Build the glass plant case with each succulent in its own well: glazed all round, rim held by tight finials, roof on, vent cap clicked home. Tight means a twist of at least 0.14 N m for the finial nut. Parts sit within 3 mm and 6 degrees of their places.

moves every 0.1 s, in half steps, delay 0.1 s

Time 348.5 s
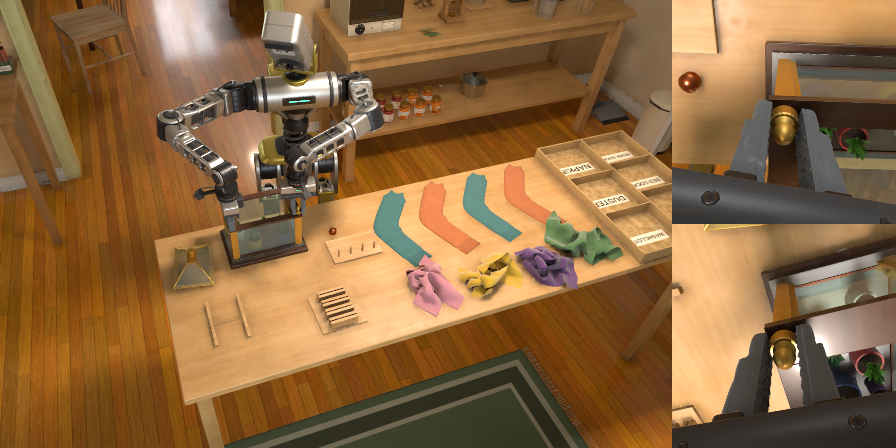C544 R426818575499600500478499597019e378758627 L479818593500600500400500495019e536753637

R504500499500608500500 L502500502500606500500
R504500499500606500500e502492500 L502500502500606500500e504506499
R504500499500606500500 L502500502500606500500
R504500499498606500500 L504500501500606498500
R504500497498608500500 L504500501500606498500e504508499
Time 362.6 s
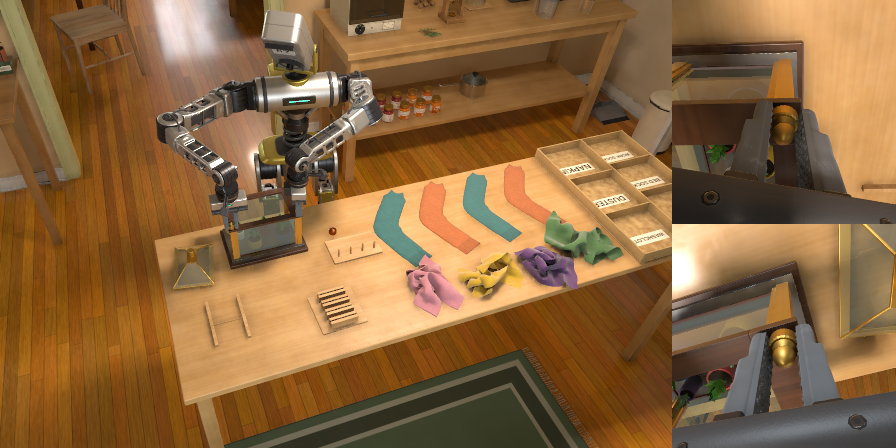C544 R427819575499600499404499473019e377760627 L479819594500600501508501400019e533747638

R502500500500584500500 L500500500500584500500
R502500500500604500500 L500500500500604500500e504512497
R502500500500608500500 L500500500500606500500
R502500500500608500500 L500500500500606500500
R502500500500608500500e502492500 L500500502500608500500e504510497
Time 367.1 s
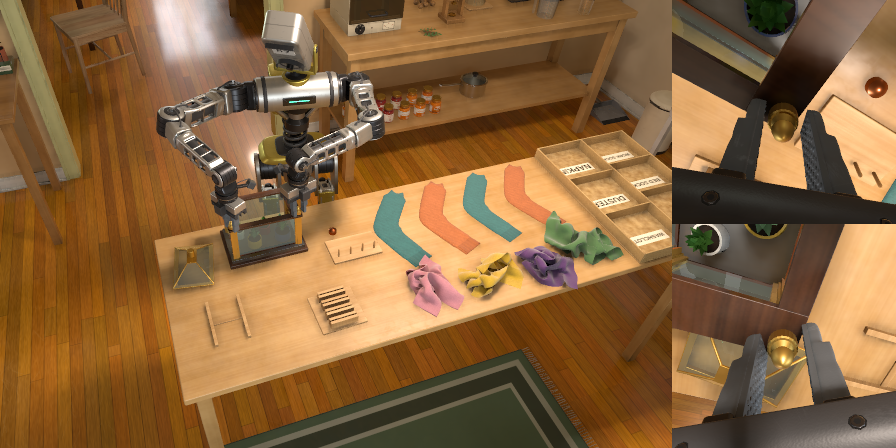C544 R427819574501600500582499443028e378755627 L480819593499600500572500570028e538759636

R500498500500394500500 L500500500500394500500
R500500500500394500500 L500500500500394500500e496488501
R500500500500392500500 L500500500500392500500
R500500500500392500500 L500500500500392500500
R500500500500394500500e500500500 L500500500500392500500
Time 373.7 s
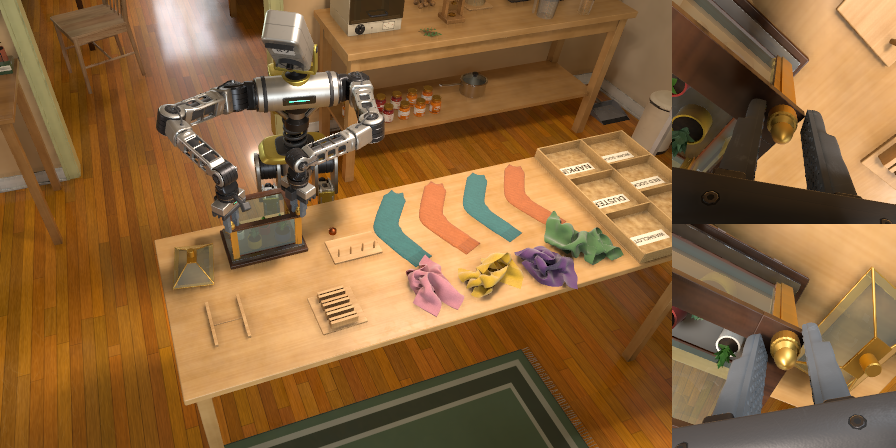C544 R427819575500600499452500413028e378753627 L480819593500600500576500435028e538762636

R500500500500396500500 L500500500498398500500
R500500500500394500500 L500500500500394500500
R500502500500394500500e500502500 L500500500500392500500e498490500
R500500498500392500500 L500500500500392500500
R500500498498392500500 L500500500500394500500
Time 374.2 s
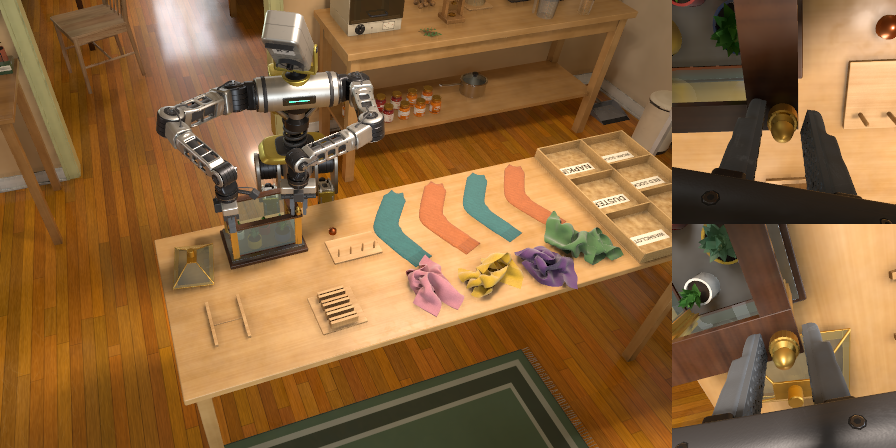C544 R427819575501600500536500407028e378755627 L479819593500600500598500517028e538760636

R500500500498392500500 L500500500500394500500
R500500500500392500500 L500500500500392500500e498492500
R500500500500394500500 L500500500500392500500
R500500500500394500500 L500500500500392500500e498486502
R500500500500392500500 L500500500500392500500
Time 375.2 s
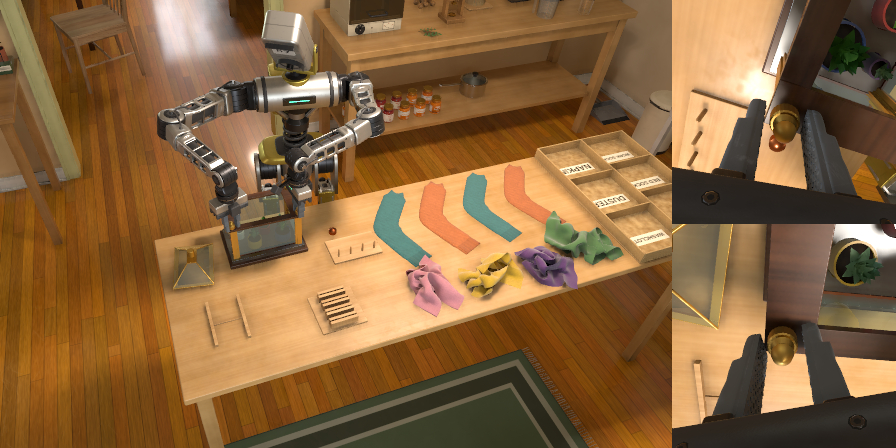C544 R427819574500600501572499569028e378757627 L479819593500600499446501584028e537756637

R500500500500394500500 L500500500500394500500e496492501
R500500500500394500500 L502500500500392500500
R500500500500392500500 L500500500500392500500e496486503
R500500500500392500500 L500500500500394500500
R500500500500392500500 L500500500500394500500
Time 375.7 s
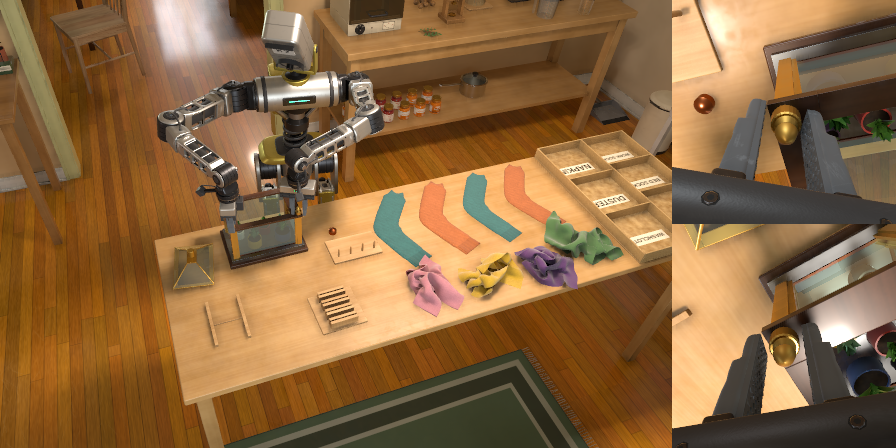C544 R427819574499600500482500598028e378759627 L480819593501600500400501502028e536754637

R500502500500394500500e498498500 L500500500500392500500e497486505
R500500500500400500500 L500500500500400500500
R500500500500436500500 L500498500500436500500
hold
R500500500 L500500500
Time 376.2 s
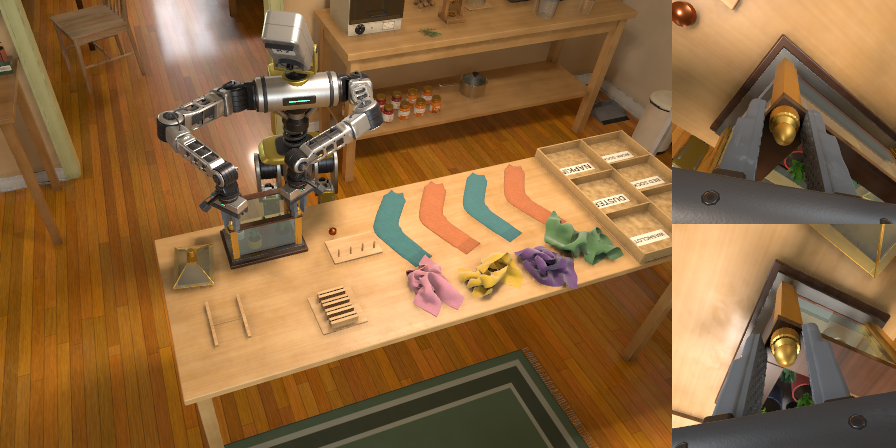C544 R427819574499600500414500551028e377759627 L479819593501600501433501426028e535751637

R500500500500500500500
hold
hold
R500500500500500500472 L500500500500500500472
hold
hold
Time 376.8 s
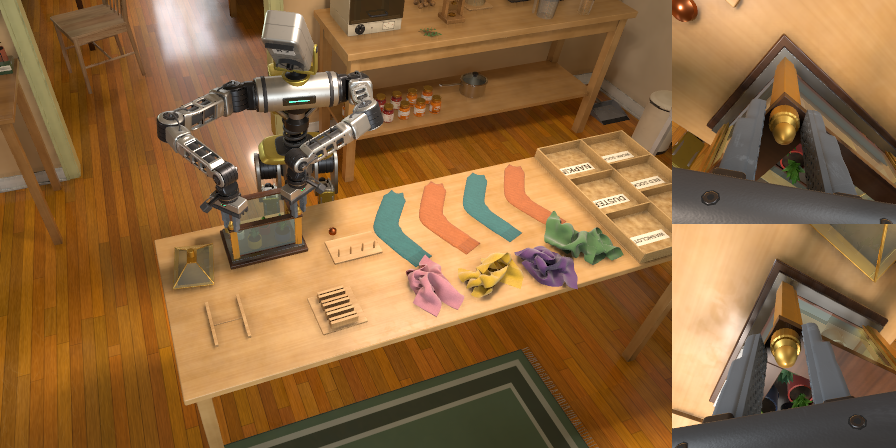C544 R427819574499600500413500550023e377759627 L479819593500600501434501425020e535751637

hold
R502500500500508500500 L500500500500506500500
R502500500500544500500 L500500500500544500500
R502500500500582500500 L502500500500584500500e504506499
R502500500500604500500 L502500500500604500500
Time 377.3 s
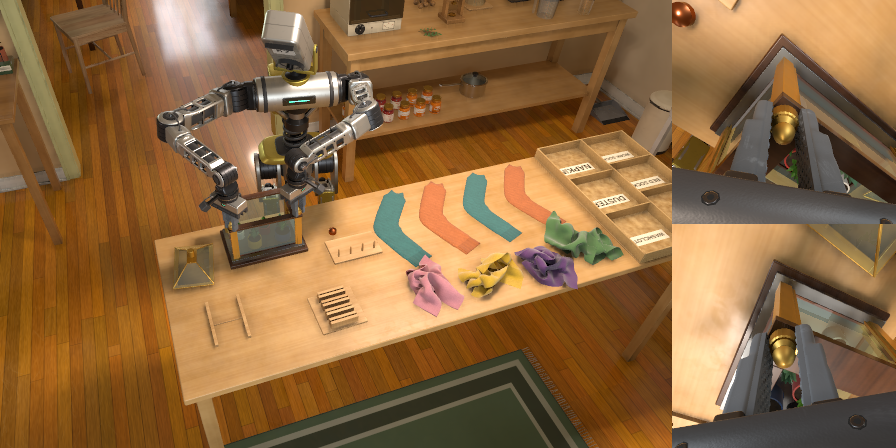C544 R427819575499600500420499560019e377759627 L479819593500600500425501434019e535752637

R502500500500608500500 L502500500500606500500
R502500500500606500500e500492500 L502500502500606500500e504510499
R502500500500606500500 L502500502500608500500
R502500500500608500500 L502500502500608500500
R502500500500608500500 L502500502500608500500e504510497
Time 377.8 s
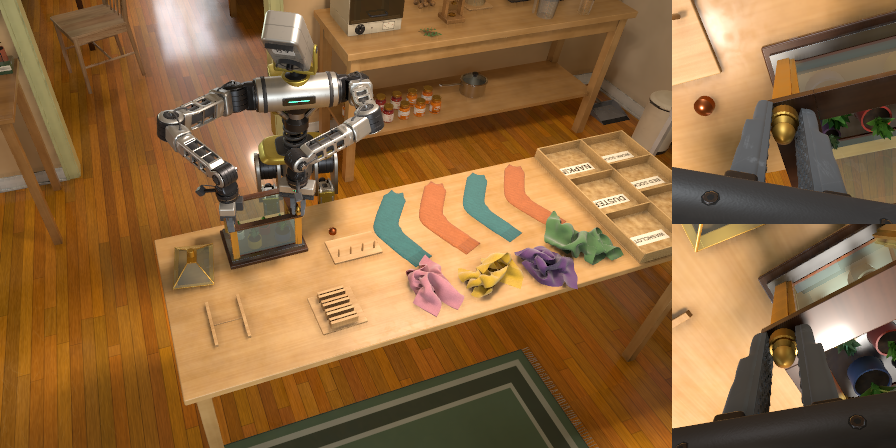C544 R427819575500600501503499600019e378758627 L479819593500600500403501524019e536754637

R502500500500608500500 L502500502500608500500
R502500500500608500500 L502500500500608500500e504502501
R502500500500608500500 L502500500500608500500
R502500500500608500500 L504500499500608500500
R502500500500608500500e500490502 L504500499500606500500
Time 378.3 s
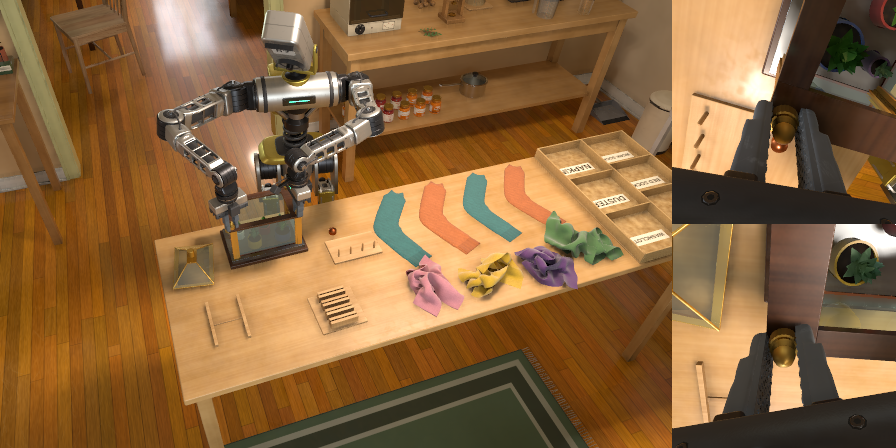C544 R427819575500600501585500553019e378758627 L479819593500600499467501594019e537757637

R502500500500608500500 L504500499500606500500
R502500500500606500500 L504500499500608500500e502502500
R502500500500608500500 L504500499500608500500
R502500500500608500500 L504500499500608500500
R502500500500610500500 L502500500500608500500
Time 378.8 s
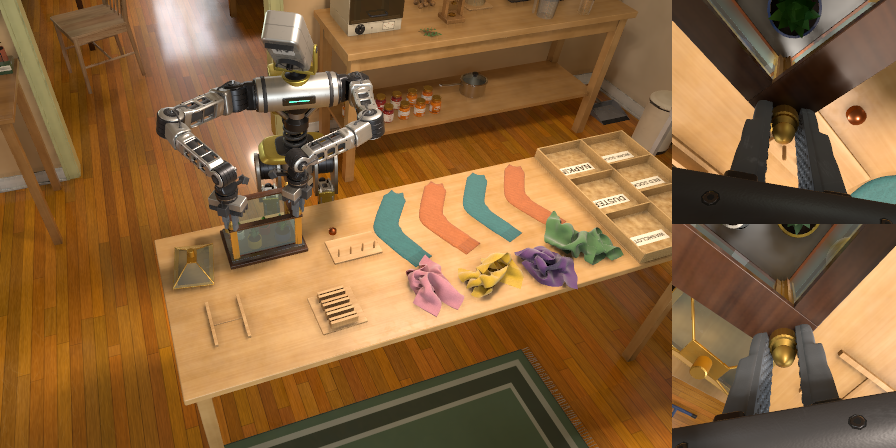C544 R427819575500600500591500459019e378756627 L479819594499600500560500580019e538759636

R502500502500610500500 L500500500500610500500e500504500
R504500501500608498500 L500500502500610500500
R502500500500608498500e504488499 L502500502500610500500
R502500498500608500500 L502500502500610500500
R502500500500610500500 L502500502500610500500e500500500
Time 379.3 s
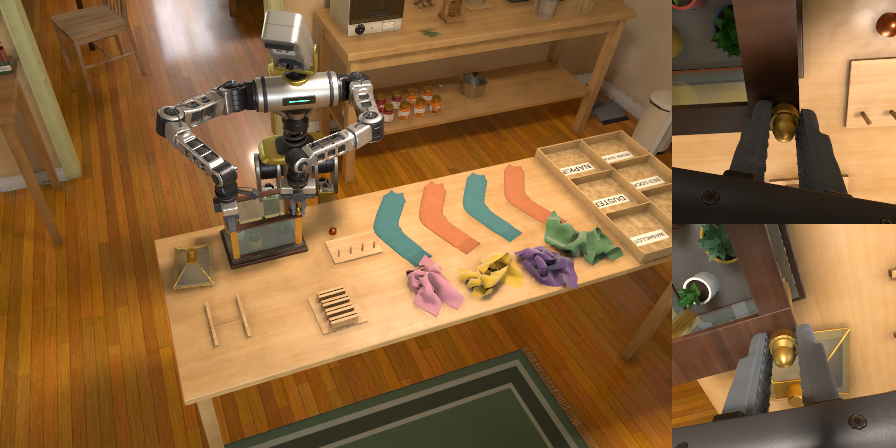C544 R427819575500600500517500401020e378754627 L479819593499600500600501495020e538761636

R500500500500602500500 L502500500500602500500
R498500500500566500500 L502500500500566500500
hold
R502500500500504500500
hold
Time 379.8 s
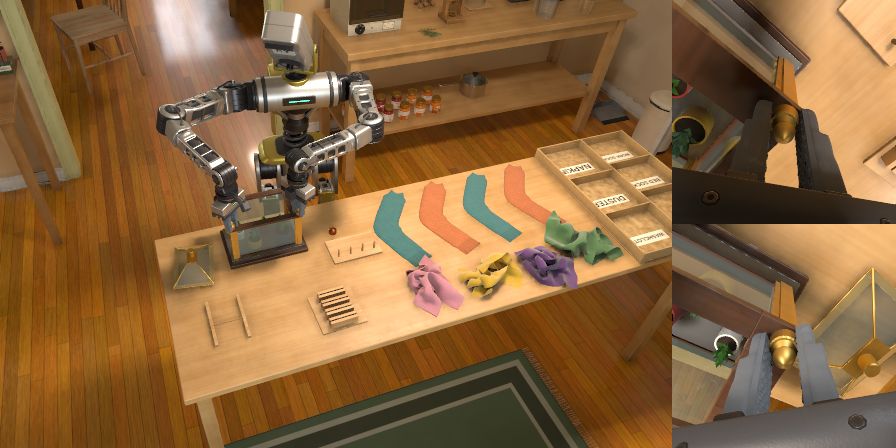C544 R427819575500600500451500413019e379753627 L479819594500600501575501433019e538762636

R500500500500502500521 L502500500500502500514
L502500500500502500511
hold
hold
R500496500 L498494500
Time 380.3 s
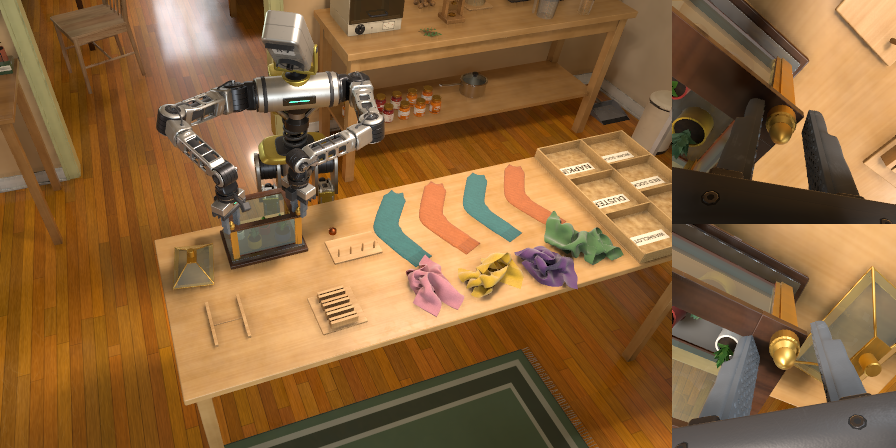C544 R427819575500600500451500413040e379753627 L480819593500600501574501433030e538762636

R500476500 L500472500
R496454499500498502500 L507446503500496500500
R475442499504486507500 L539440512500478502500
R452444496507470515500 L576448521503456505500e582468522
R435462491509458523500 L605462525506442507500e607478533
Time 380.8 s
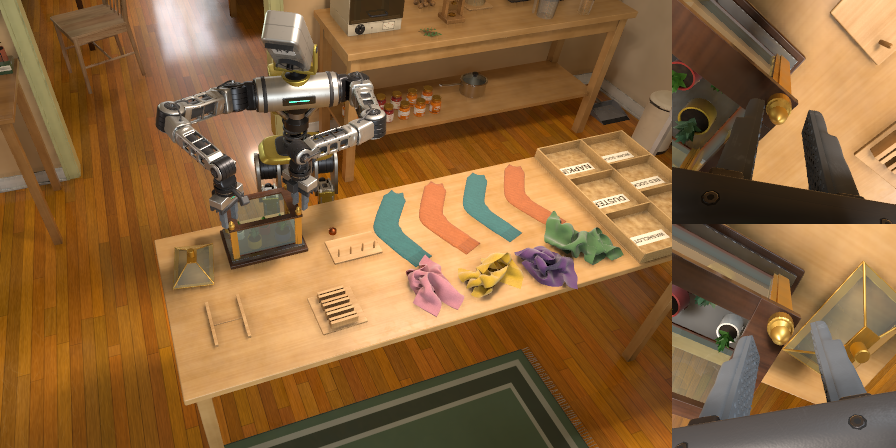C544 R425811574498600501454500411040e378750628 L482810595499600501578501437030e541758637

R422484490508452529500 L616470529506436507500e613486544
R416510489507452531500 L619476532504434507500e614494554
R420532490504452530500 L619476532504434507500e610492567
R437566491503460524500 L619478530502434510500
R453590491500472518500 L620478528502434508500
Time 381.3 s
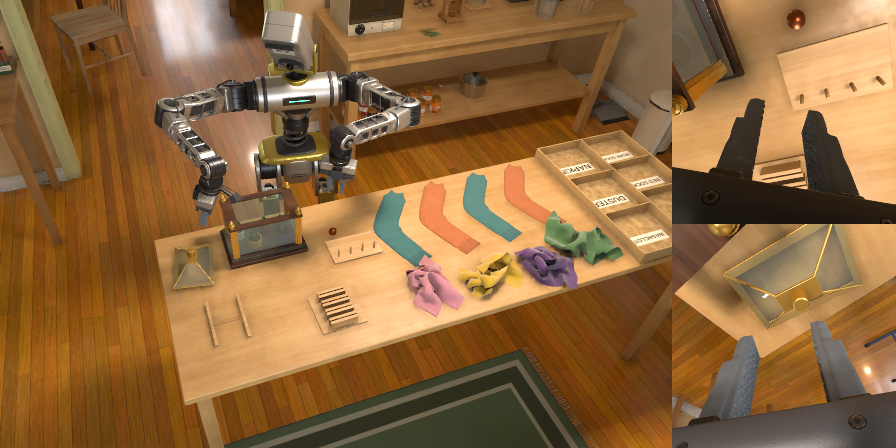C544 R405809572473596501494499400040e377749629 L512802602491600501599509489030e570754650

R464602493499478515500 L620476528502434508500
R468598494499480513500 L618476528500434508500e575500593
R474578495498484509500 L620476528498434509500e565500595
R483552497497490507500 L620476528497434507500
R492528500 L620476528495436507500
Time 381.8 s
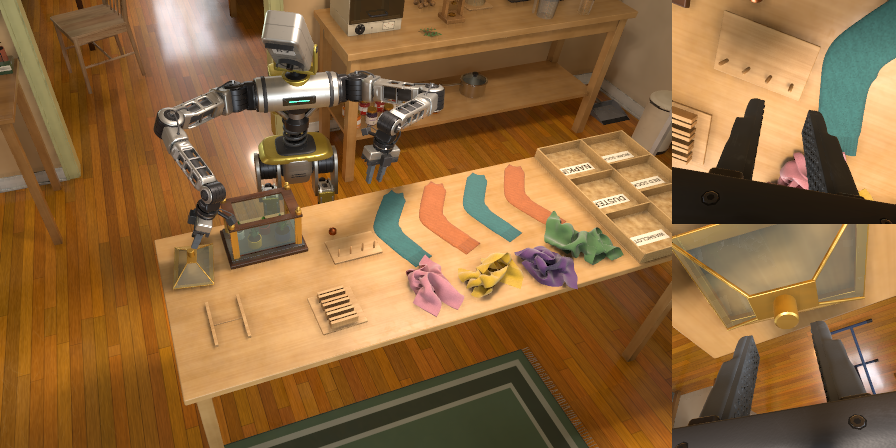C544 R395833570461592494516500401040e376758628 L544795610484598492586518548030e592754673

L622476527495436505500
L622476527495434505500
L622476525495434503500
L622476525493436504500
L618476524492438502500
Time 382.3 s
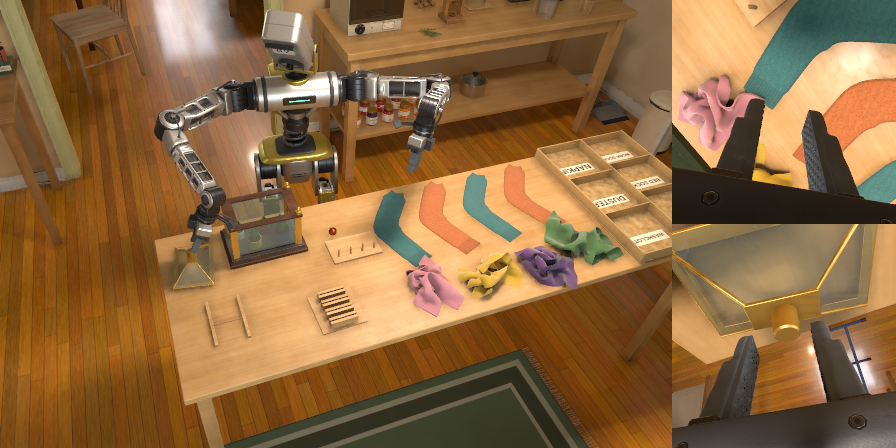C544 R394837570460591492518500402040e376759628 L573789617487597479548524584030e601758695

L596480521494450501500
L568488514496464501500
L534494507498482498500
L511498502500494498500
hold
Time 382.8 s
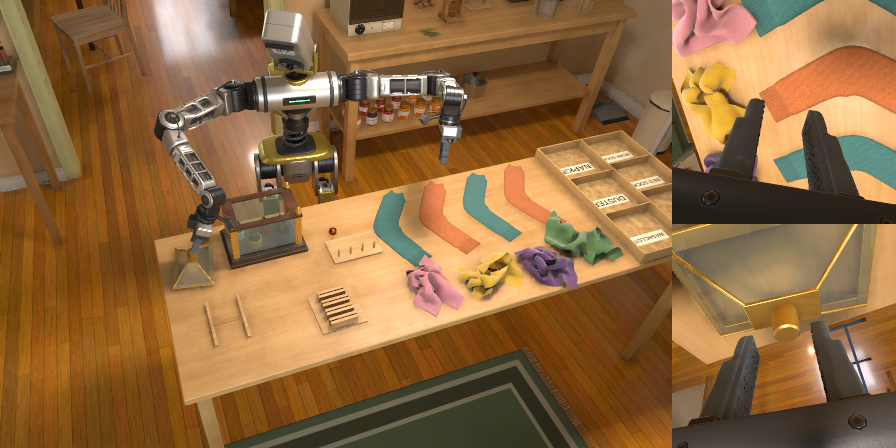C544 R394837570460591492517499402040e376759628 L598785622497595470505530595030e602760705

hold
L500500500
R498502500
R493518497
R487536497
R487540495
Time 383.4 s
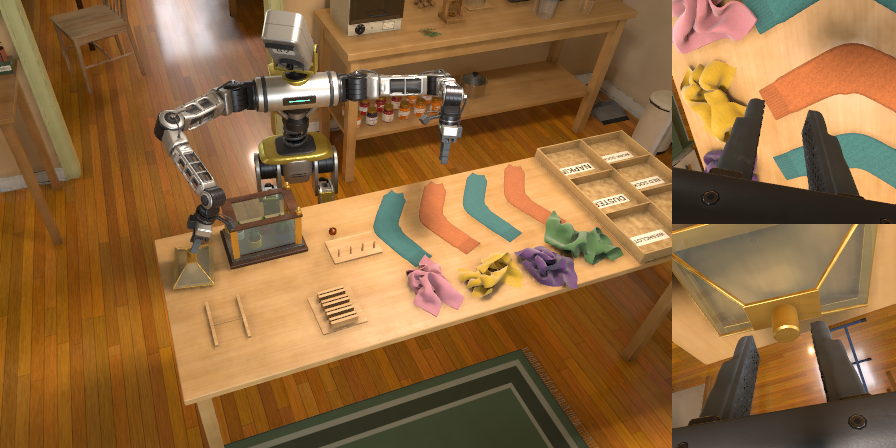C544 R393838570460591492517499402040e376760628 L598784622497595470505530595030e602760705

R487532497e498520500
R492516500e495518503 Le499492504
hold
R500500500
hold
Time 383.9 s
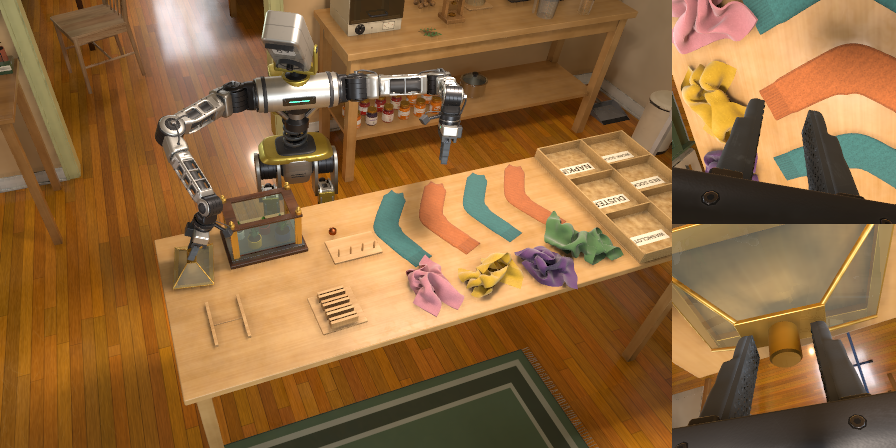C544 R391845569460591493517500402040e376764628 L598784622497595470505530595030e602759705

R502500500500498500460
R500500500
hold
hold
R500496500
R502472502500498500500
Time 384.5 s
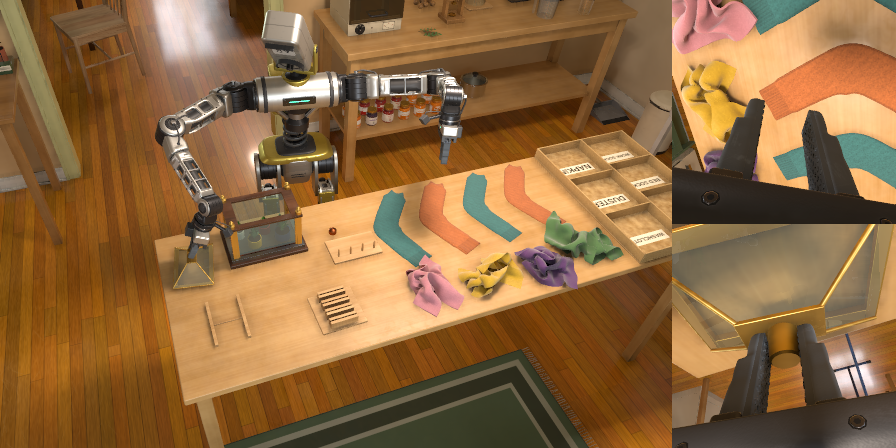C544 R391845569460591492518500402021e376764628 L598784622497595470505530595030e602759705

R507440503500494500500
R516406507500488498500
R522384510500482500500
R525374511500478500500
R525374511500478500500e487452523
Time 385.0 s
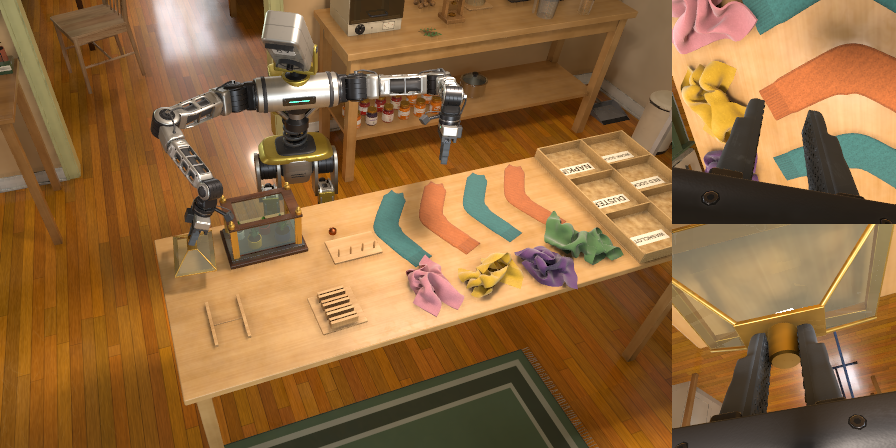C544 R394827570461592489526499404021e372758631 L598784622497595470505530595030e602759705

R525376513500478500500e494450520
R525376513500478502500
R525376513500476500500
R527374511500476500500
R527376513498478500500
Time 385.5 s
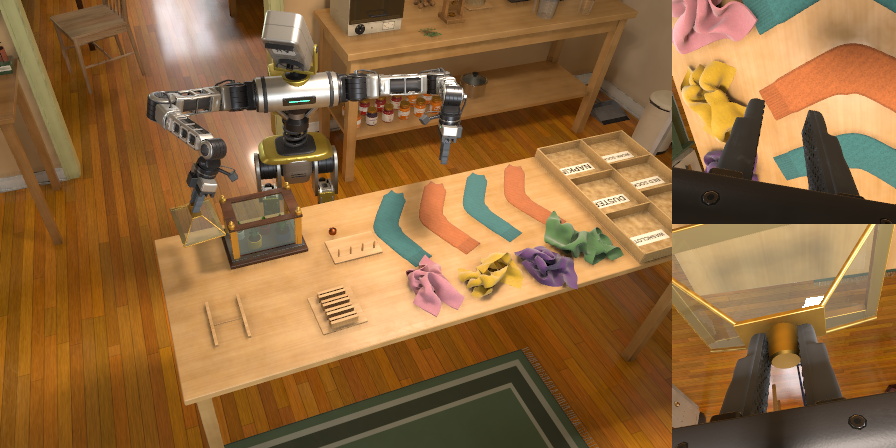C544 R400794574465592481546500411021e370746636 L598785622497595470505530595030e602759705

R530378514498476500500e515452511
R541386520500464500500e515452513
R555400527500450500500e514448519
R568434533498440500500e506462521
R573466538498436500500e499482515
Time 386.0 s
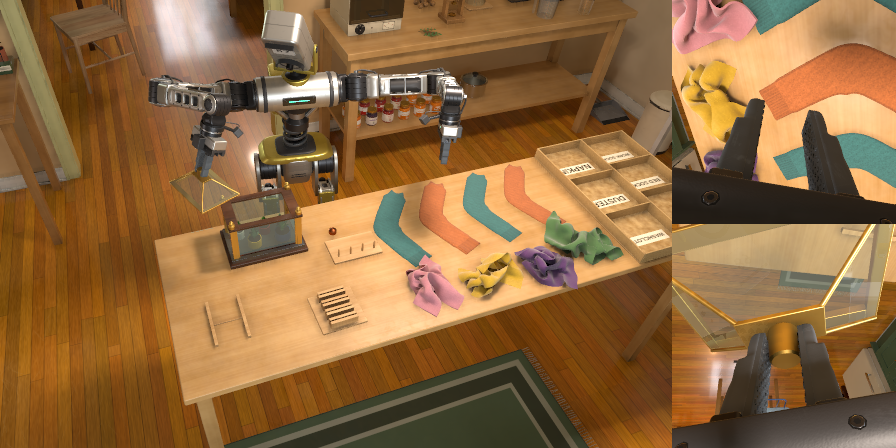C544 R410764579472592471571500430021e373734640 L598784622497595470505530595030e602759705

R578498539500434500500e493500508
R578520539500434500500e490510502
R576546539502434500500e487520499
R574570540502436500500e486530493
R569590539500440500500e487542484
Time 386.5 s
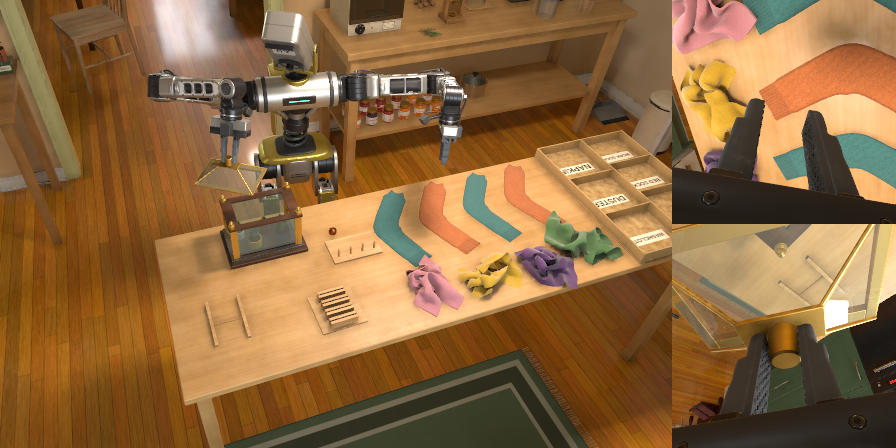C544 R430765589494591460599500483021e372734642 L598785622497595470505530595030e602759705

R563602536500446498500e488544484
R556606531502454498500e494540483
R547604527502462500500e498536482
R528586517500476500500e501530485
R512564508500490500500e500524490
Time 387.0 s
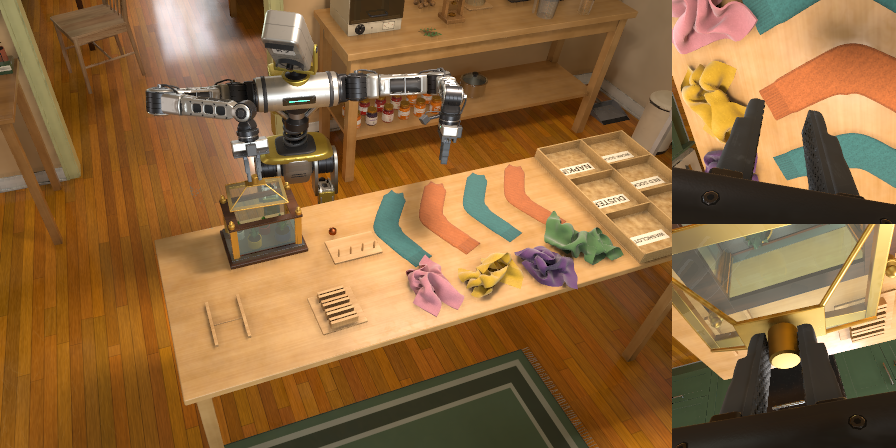C544 R446791598513591462595499530021e370744638 L598784622497595470505530595030e602759705

R502534502e499516494
Re498506498
hold
R498498500500500500500
hold
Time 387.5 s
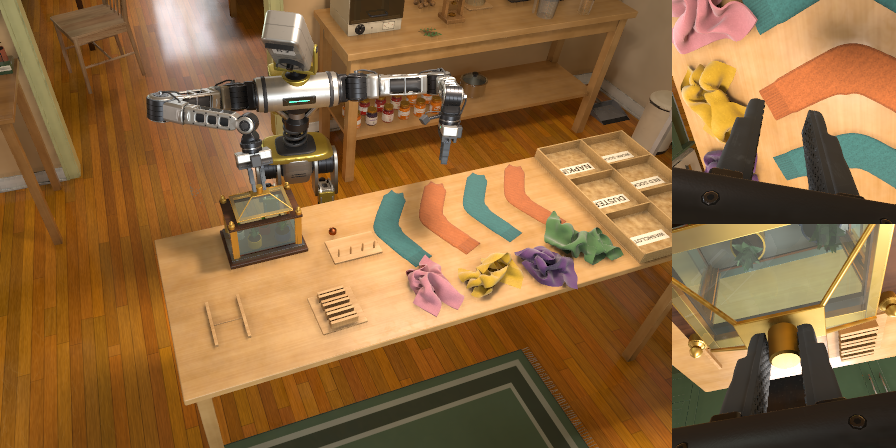C544 R448800599514592462594499534021e370747636 L598784622497595470505530595030e602759705

hold
R500502502
R498508502
R498510502
R498510502
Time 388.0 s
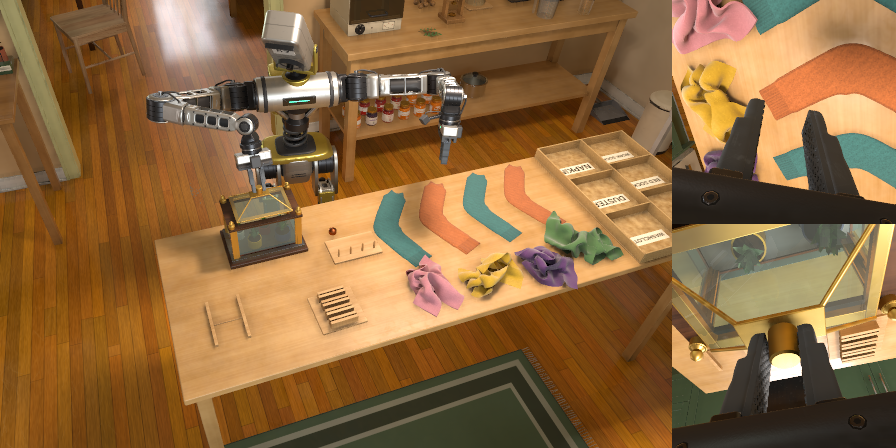C544 R447801599514592462594499534021e369748636 L598784622497595470505530595030e602759705

R498510502
R498510502
R498510500
R500510500
R500506500
